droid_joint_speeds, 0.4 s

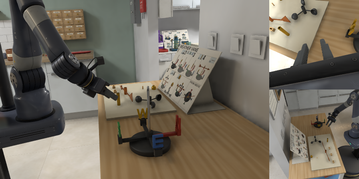R joints 63 21 118 64 55 -129, 352 -217 128, 70 24 -67, 33 -94 1, 34. Torso joints 508. Base. Camera 133 -980 399, 37 88 -30, 91 -40 -5

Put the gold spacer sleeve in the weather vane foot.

[-0.67, 0.12, 0.07, 0.07, -0.02, -0.27, 0.70, 0.000, 0.000, 0.000, 0.000]
